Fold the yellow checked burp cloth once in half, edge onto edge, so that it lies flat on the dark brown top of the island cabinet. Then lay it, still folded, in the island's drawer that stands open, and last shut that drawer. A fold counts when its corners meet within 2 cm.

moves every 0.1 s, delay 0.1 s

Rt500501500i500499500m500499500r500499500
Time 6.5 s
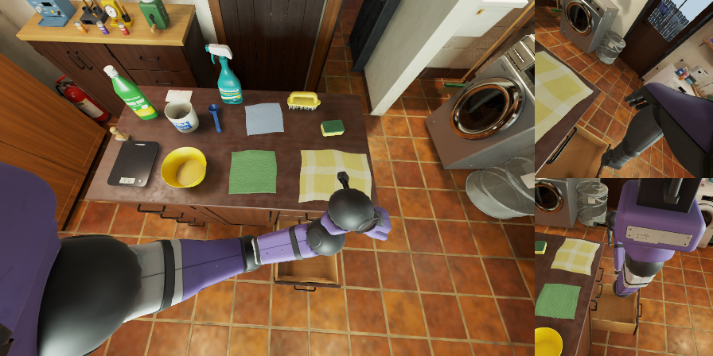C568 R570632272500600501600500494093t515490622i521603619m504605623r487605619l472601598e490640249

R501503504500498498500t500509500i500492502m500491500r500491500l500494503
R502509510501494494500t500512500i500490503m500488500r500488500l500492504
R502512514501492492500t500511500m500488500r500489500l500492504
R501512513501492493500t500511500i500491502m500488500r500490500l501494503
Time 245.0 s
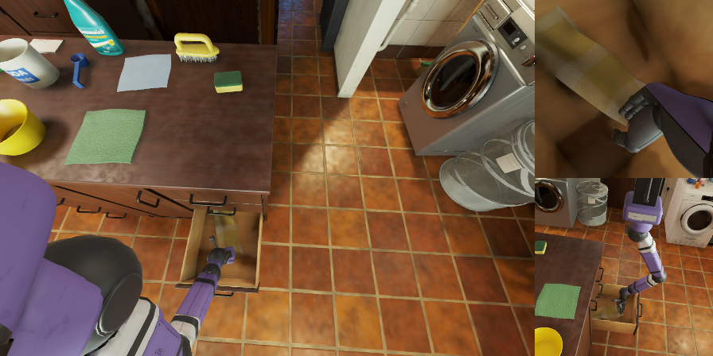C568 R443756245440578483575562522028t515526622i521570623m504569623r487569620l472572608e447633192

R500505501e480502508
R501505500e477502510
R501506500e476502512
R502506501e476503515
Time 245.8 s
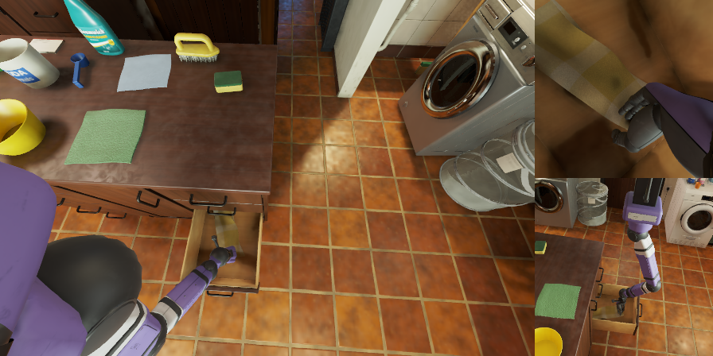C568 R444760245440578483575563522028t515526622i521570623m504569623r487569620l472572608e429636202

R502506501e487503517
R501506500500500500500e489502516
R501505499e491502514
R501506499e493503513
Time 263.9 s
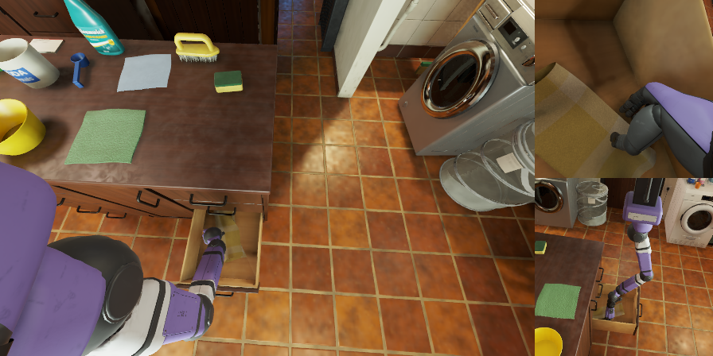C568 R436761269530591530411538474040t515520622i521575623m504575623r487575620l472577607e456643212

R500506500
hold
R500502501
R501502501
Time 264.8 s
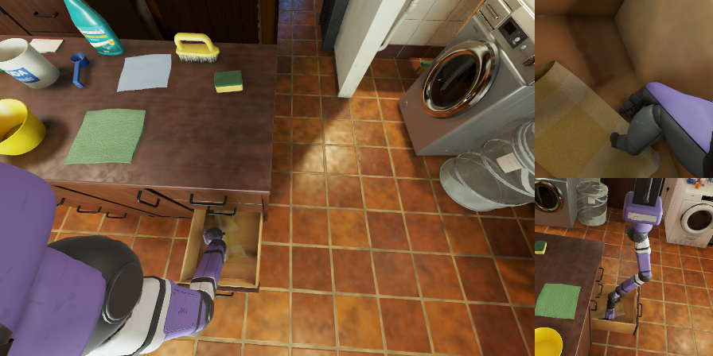C568 R436763269529591530411537473039t515520622i521573623m504575623r487575620l472577607e455643213

R509500502
R512498502
R514497502
R513493501i500499500
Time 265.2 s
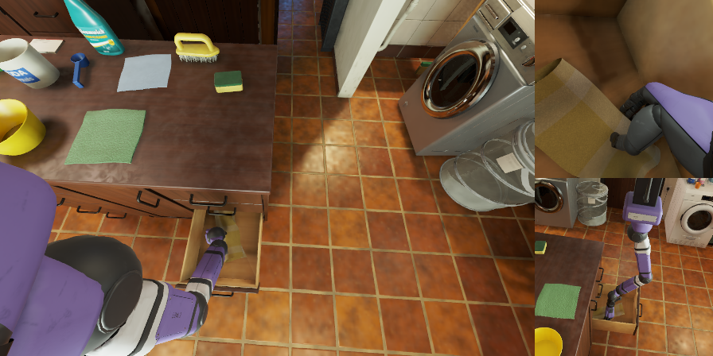C568 R439763269529591530411537474041t515520622i521577623m504575623r487575620l472577607e451643213

R511490501i500498500
R511489501
R511490501
R512493501
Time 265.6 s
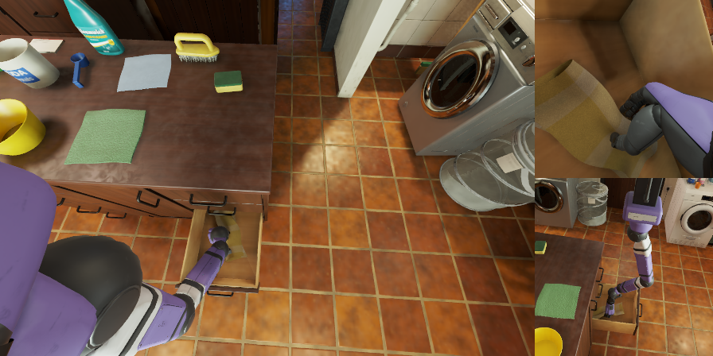C568 R444759270529591530411538474041t515520622i521576623m504575623r487575620l472577607e443642211

R514495501
R515498501
R514498501
R511497500
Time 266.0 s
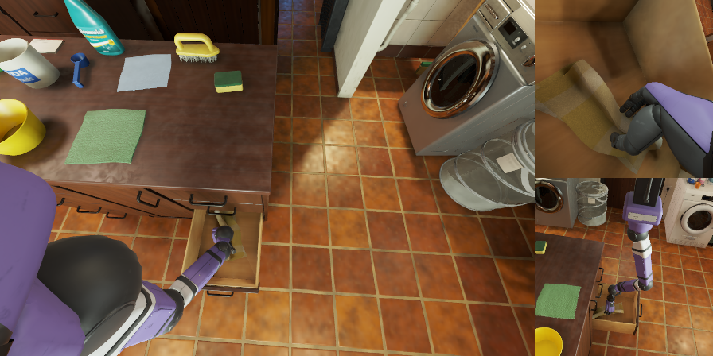C568 R450757270529591530411538474040t515520622i521575623m504575623r487575620l472577607e434642215

R506494499
R498490497
R492487497
R491485497
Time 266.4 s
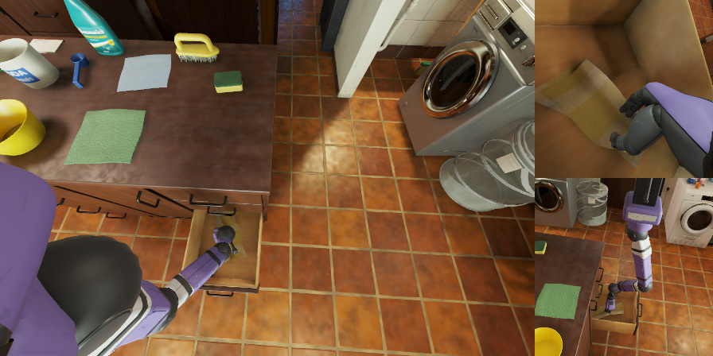C568 R450753270530591530411538474040t515520622i521575623m504575623r487575620l472577607e431641213

R495485498
R498490500
hold
hold
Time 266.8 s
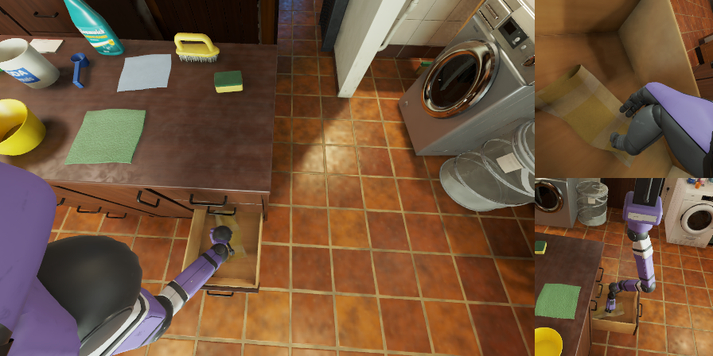C568 R449749269530591530411538474040t515520622i521575623m504575623r487575620l472577607e430639211

hold
R492504503501500501500
R484509507501501502500
R478512510501501503500
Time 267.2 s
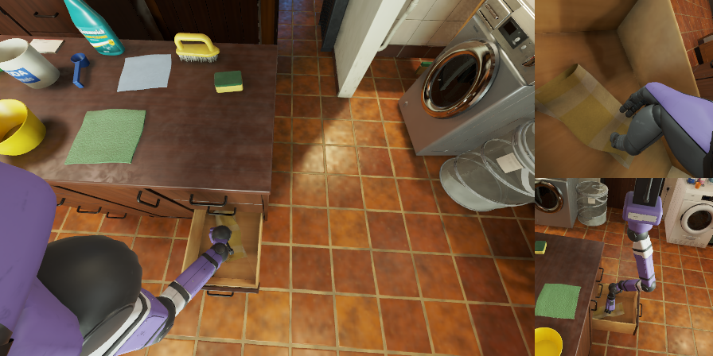C568 R447750270529591531411537474040t515520622i521575623m504575623r487575620l472577607e431639210

R475514513501501503500
R476516511501501503500
R481517508501501503500
R488517504
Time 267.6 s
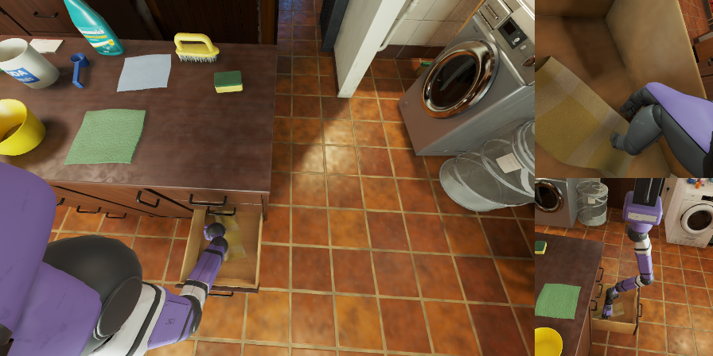C568 R436757275526591531409534476040t515520622i521575623m504575623r487575620l472577607e450643212

R493515502
R497513500
R498511499
R500507500
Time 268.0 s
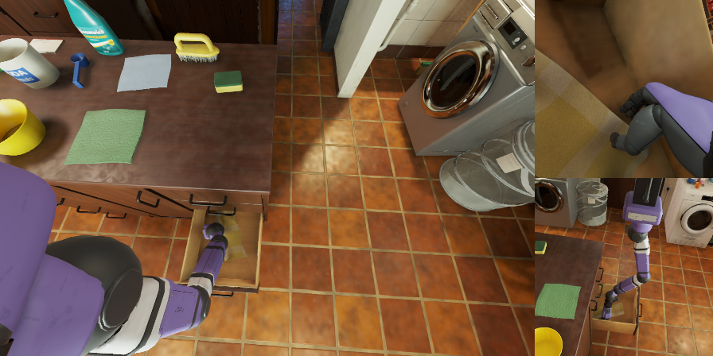C568 R435762275525591531409533477040t515520622i521575623m504575623r487575620l472577607e452644216

R502502501
R505500501
R507500501
R509498501
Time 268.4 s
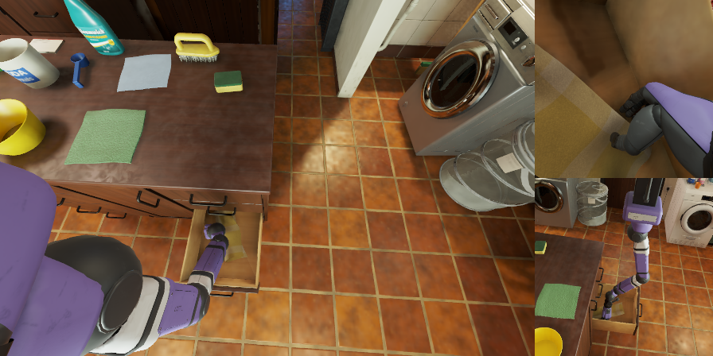C568 R436763276525592531409533477040t515520622i521575623m504575623r487575620l472577607e451645218

R510496501
R511493500
R511491500
R510490500
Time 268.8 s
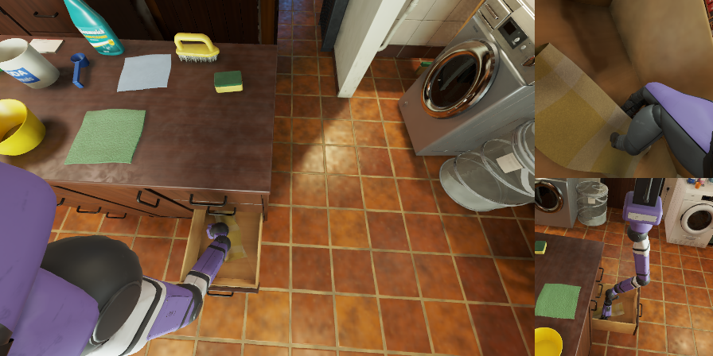C568 R440761276525592531409533476040t515520622i521575623m504575623r487575620l472577607e447644217

R511490501500500500500
R513492501
R515495501
R516498501
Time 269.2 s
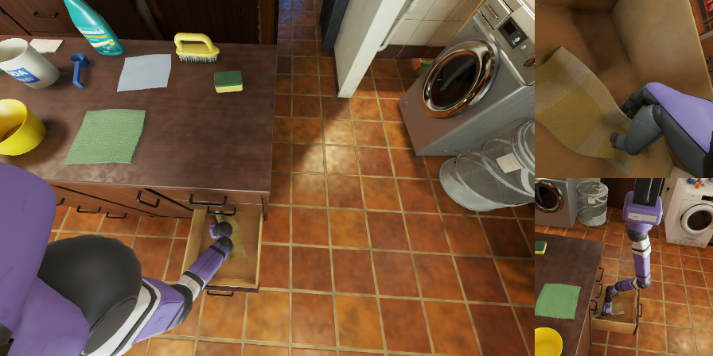C568 R445757276525592532409533476040t515520622i521575623m504575623r487575620l472577607e440643217

R515498501
R510497500
R504494498
R497490497
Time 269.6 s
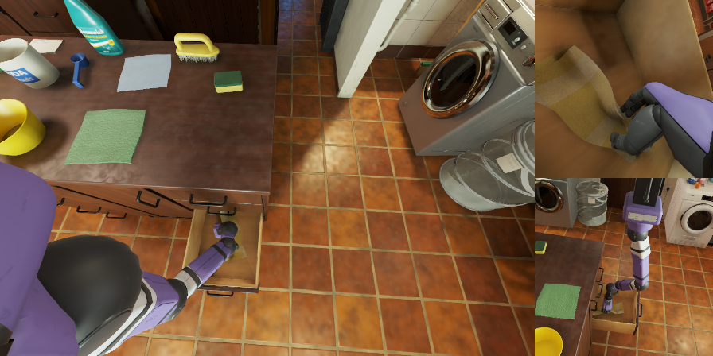C568 R450756276525592532409533476040t515520622i521575623m504575623r487575620l472577607e436644220

R492485496
R492482498
R494482498
R498489500
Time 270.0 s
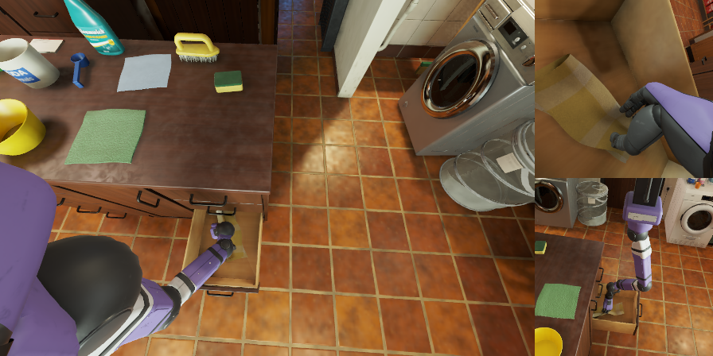C568 R447750275525592531409533476040t515520622i521575623m504575623r487575620l472577607e433642216

hold
hold
hold
hold
R493504503502500501500
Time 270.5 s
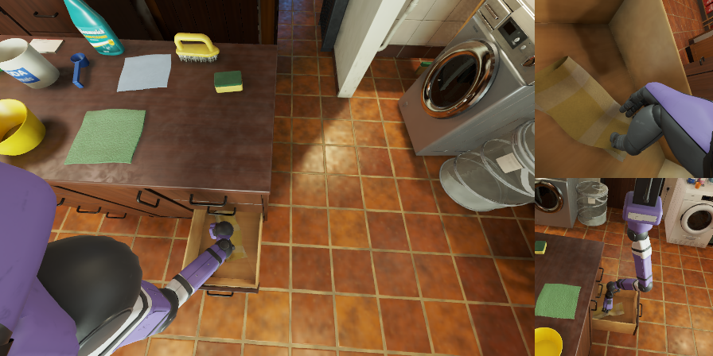C568 R447748275525592531409533476040t515520622i521575623m504575623r487575620l472577607e432641215

R486508507504500503500
R480512509505500504500
R477514511506501504500
R478516509506501504500
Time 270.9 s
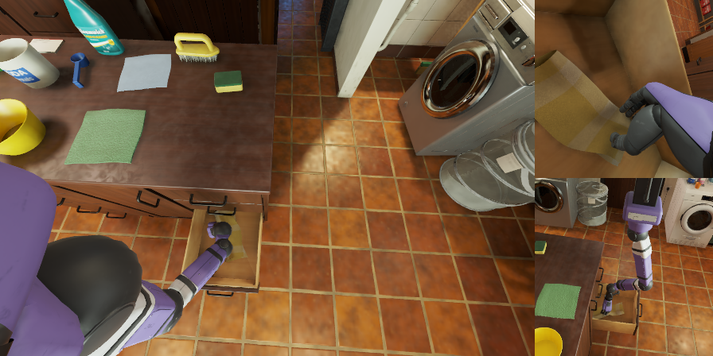C568 R442751278522591535408531478040t515520622i521575623m504575623r487575620l472577607e436642214

R483516507505500503500
R488516505503500502500
R492514503502500502500
R496512501
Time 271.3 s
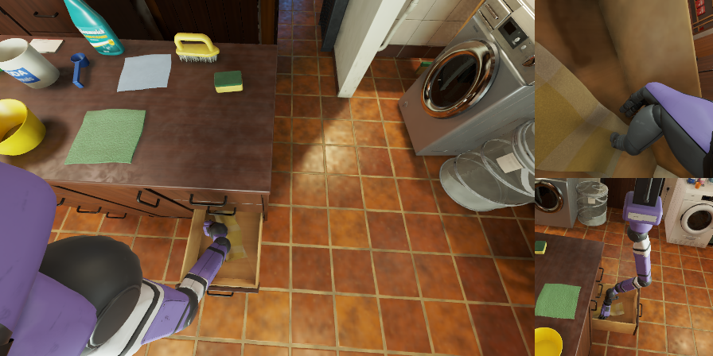C568 R435758281519589541406529481040t515520622i521575623m504575623r487575620l472577607e445644215

R497510500
R498510499
R499508499
R500505500
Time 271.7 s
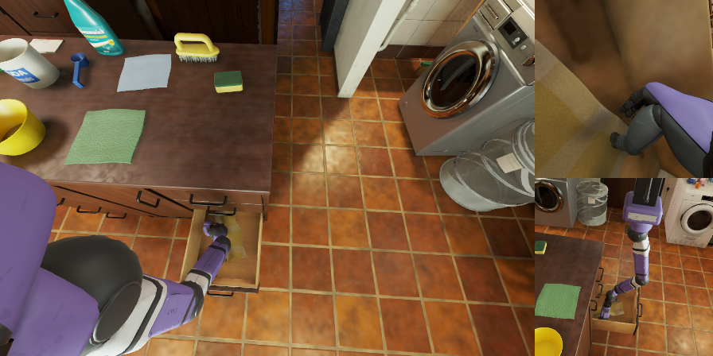C568 R433762281518589542406528481040t515520622i521575623m504575623r487575620l472577607e448645219

hold
R500500500
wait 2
R503500501
R507500501
